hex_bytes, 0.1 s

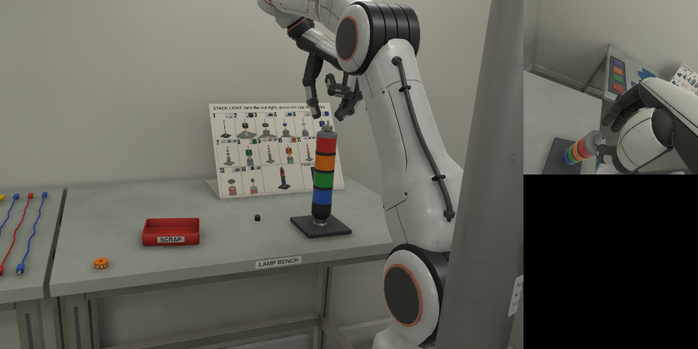R 166 157 1106, 0 100 1, 100 0 3, 34, tips 21 39 177, 33 94 178, 9 94 178, -14 57 94, -30 55 85. Camera 461, 1 28 96, 100 -4 0

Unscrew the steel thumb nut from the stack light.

803802868800800800C0B800800800800800800800800800800800800800800800
